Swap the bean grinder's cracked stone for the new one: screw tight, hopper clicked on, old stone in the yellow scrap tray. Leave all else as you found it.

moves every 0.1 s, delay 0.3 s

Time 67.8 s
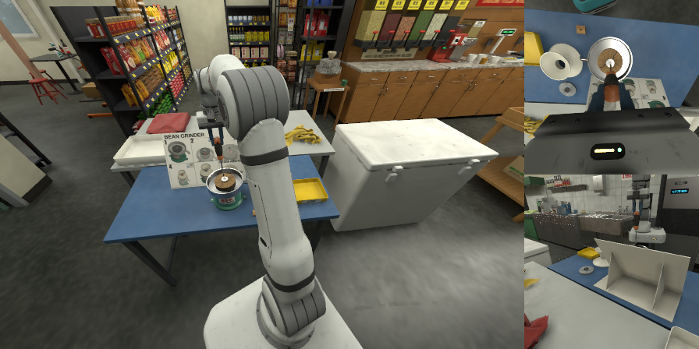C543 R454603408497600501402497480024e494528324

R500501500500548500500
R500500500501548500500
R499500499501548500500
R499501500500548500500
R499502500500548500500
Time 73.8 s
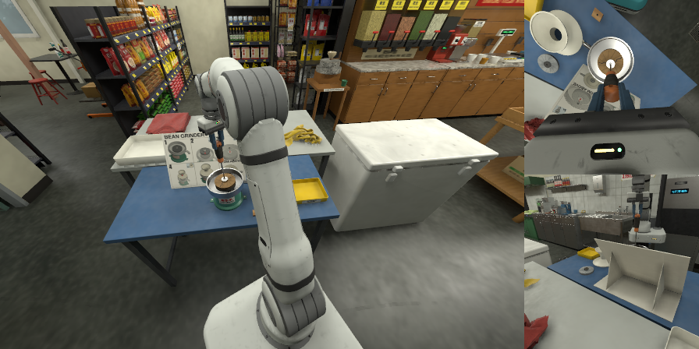C543 R454606408497600500436498423024e494529324

R499503500499463501500
R500503500499463501500
R499503499499462501500
R499503499499462500500
R499504499499463500500
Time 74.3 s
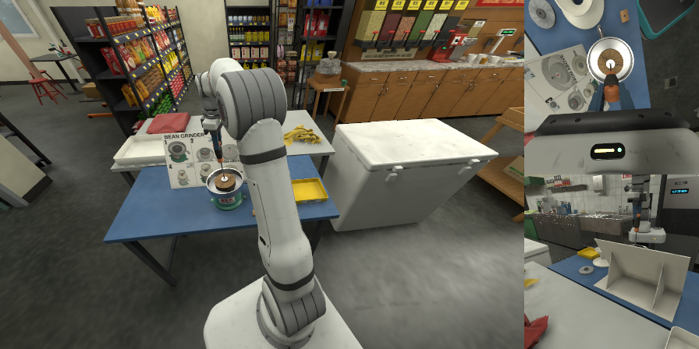C543 R454606408498600498497498400024e493530326

R500504500499463500500
R500504500499463500500
R499504500499463500500
R499504500499463500500
R500504500499462500500
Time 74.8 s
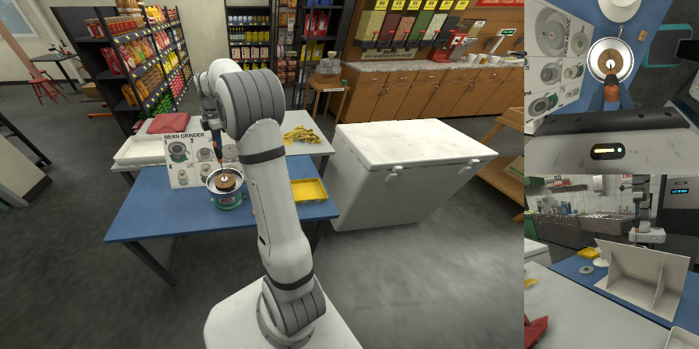C543 R454606407500600497558498419024e493530326

R500504500499462500500
R499504499499463500500
R499504499499463500500
R500504499499463500500
R500504499499465500500
